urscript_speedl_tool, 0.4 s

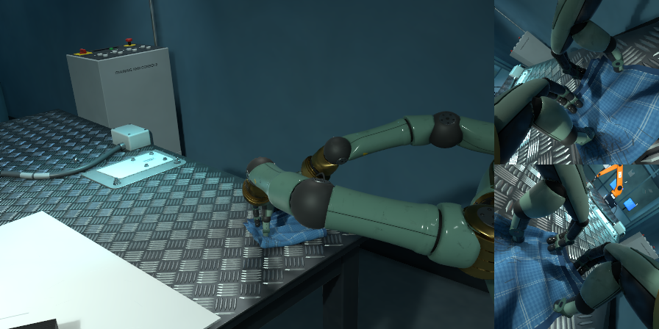R 55 526 1004, -9 99 7, -81 -12 58, 51, tips 13 5 104, 18 68 105, 4 68 105. L 0 529 951, 0 100 4, 15 4 -99, 35, tips 13 -16 104, 18 -63 105, 3 -63 105. Camera 1344, -3 37 93, 100 7 0

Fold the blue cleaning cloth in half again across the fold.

speedl(in_tool([0.001, 0.007, -0.031, 0.00, 0.00, 0.00]), a=5) # right
rq_move(150) # right
set_thumb([0.002, 0.025, 0.000]) # right
set_index([0.000, -0.016, -0.001]) # right
set_middle([0.000, -0.010, 0.000]) # right
speedl(in_tool([-0.003, -0.002, -0.040, 0.00, 0.00, 0.00]), a=5) # left
rq_move(141) # left
set_thumb([0.000, 0.000, 0.000]) # left
set_index([0.000, 0.000, 0.000]) # left
set_middle([0.000, 0.000, 0.000]) # left
